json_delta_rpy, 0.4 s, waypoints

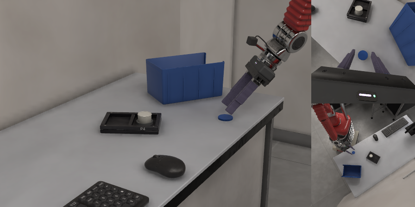R 397 358 45, 13 62 -78, 98 -20 0, 64. Camera -958 897 570, 92 -21 -34, -23 -97 -1

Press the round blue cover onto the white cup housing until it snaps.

{"arm": {"position": {"x": 0.2, "y": -0.2, "z": -3.5}, "rotation": {"roll": 0.0, "pitch": 0.1, "yaw": -0.1}, "grip": 0.51}}
